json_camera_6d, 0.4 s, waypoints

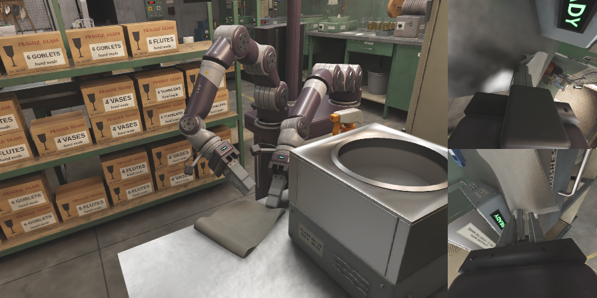R 60 98 793, 66 72 -22, -22 46 86, 25. L 122 137 770, -34 86 -39, -32 -49 -81, 0. Camera 1351, -7 -89 -44
{"right": {"position": [0.060, 0.098, 0.793], "rotation": [-0.719, 0.517, -0.465, -0.221, 0.463, 0.858], "gripper": 0.025}, "left": {"position": [0.122, 0.137, 0.770], "rotation": [0.884, 0.155, -0.442, -0.319, -0.492, -0.810], "gripper": 0.000}}

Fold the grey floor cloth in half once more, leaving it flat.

{"right": {"position": [0.057, 0.094, 0.801], "rotation": [-0.710, 0.456, -0.536, -0.095, 0.693, 0.715], "gripper": 0.031}, "left": {"position": [0.123, 0.140, 0.771], "rotation": [0.883, 0.156, -0.442, -0.318, -0.495, -0.809], "gripper": 0.002}}
